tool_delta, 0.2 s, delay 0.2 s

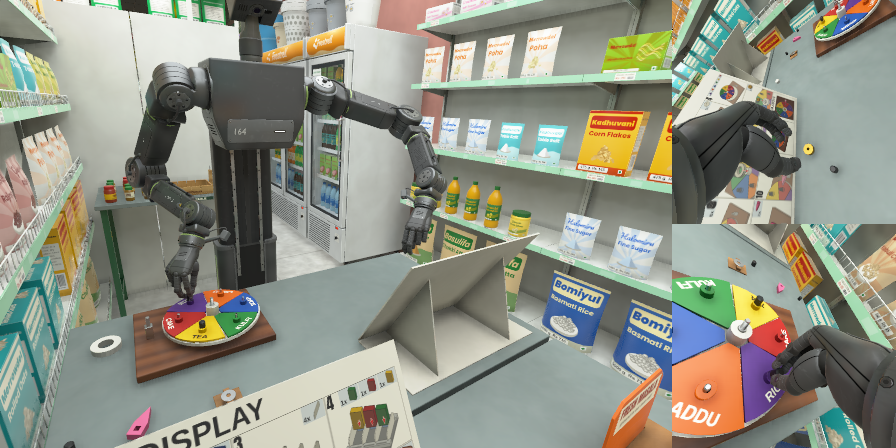R -362 462 776, 1 100 0, -17 0 -99, 7, tips 12 27 104, 20 45 106, 5 48 105, -8 35 50, -18 34 45. L 225 371 902, 0 100 0, 49 0 87, 31, tips 12 -18 105, 20 -60 105, 5 -61 105, -8 -33 55, -18 -33 50. Base. Camera 540, 1 32 95, 100 -3 0

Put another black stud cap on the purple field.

R500500500500500500502t501498500i500501500m500501500r500500500l500500500 L501506537500500515501t500500500i500500500m500500500r500500499l500500500 B500500500
